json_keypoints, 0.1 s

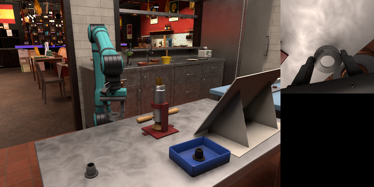R 530 -171 65, 0 0 -100, -62 -78 0, 59. Base. Camera 1229 -555 380, -77 58 -26, 61 79 -1
{"arm": {"points": [530.7, -170.9, 185.1, 555.3, -139.8, 65.1, 505.7, -201.8, 65.1]}, "base": [0.0, 0.0, 0.000]}

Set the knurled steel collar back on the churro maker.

{"arm": {"points": [539.8, -161.2, 245.0, 559.7, -132.9, 125.0, 519.2, -189.3, 125.1]}, "base": [0.0, 0.1, 0.000]}
